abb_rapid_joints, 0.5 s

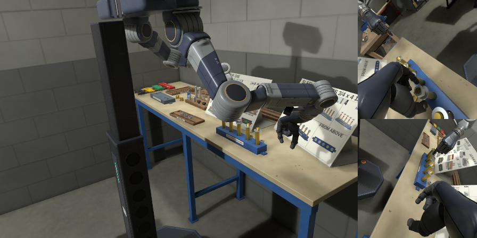R joints 84 50 -80 67 86 -90 -102, 376 -406 143, 0 0 -100, 14 99 0, 23, tips 16 20 124, 15 73 125, 7 43 74, -10 41 66, -22 39 60. L joints 23 56 -93 67 95 -59 -72, 440 -8 126, 0 2 -100, 27 96 1, 26, tips 15 -18 124, 15 -75 125, 7 -44 74, -10 -40 66, -22 -39 60. Torso joints 809. Base. Camera -357 -979 595, 43 83 -35, 87 -48 -8
T_ROB_R: MoveAbsJ [84.4,50.4,-79.9,67.4,85.9,-90.3,-102.4], vmax, fine, tool0;
T_ROB_R: g_MoveTo 23.3;
T_ROB_R: Set_thumb [15.5,19.9,124.1];
T_ROB_R: Set_index [15.2,73.0,125.3];
T_ROB_R: Set_middle [6.6,43.4,73.7];
T_ROB_R: Set_ring [-10.1,40.6,66.0];
T_ROB_R: Set_little [-21.5,38.9,59.6];
T_ROB_L: MoveAbsJ [23.0,56.2,-93.0,66.7,94.7,-58.8,-71.5], vmax, fine, tool0;
T_ROB_L: g_MoveTo 25.9;
T_ROB_L: Set_thumb [15.2,-18.4,124.1];
T_ROB_L: Set_index [15.1,-74.8,125.4];
T_ROB_L: Set_middle [6.7,-43.7,73.9];
T_ROB_L: Set_ring [-10.1,-40.4,65.6];
T_ROB_L: Set_little [-21.5,-38.8,59.8];
Set_torso [809.1];
Set_base [0.0,0.0,0.0];

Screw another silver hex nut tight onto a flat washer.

T_ROB_R: MoveAbsJ [84.3,50.4,-79.9,67.3,85.9,-90.3,-102.5], vmax, fine, tool0;
T_ROB_R: g_MoveTo 23.1;
T_ROB_R: Set_thumb [15.6,19.9,124.1];
T_ROB_R: Set_index [15.4,72.9,125.3];
T_ROB_R: Set_middle [6.6,43.5,73.9];
T_ROB_R: Set_ring [-10.1,40.7,65.9];
T_ROB_R: Set_little [-21.3,38.9,59.7];
T_ROB_L: MoveAbsJ [36.6,46.2,-99.1,87.4,47.1,-44.8,-1.8], vmax, fine, tool0;
T_ROB_L: g_MoveTo 26.1;
T_ROB_L: Set_thumb [14.5,-18.7,124.2];
T_ROB_L: Set_index [15.1,-74.2,125.4];
T_ROB_L: Set_middle [6.7,-43.7,74.0];
T_ROB_L: Set_ring [-10.1,-40.5,65.5];
T_ROB_L: Set_little [-21.4,-38.8,59.8];
Set_base [-0.1,0.1,0.0];
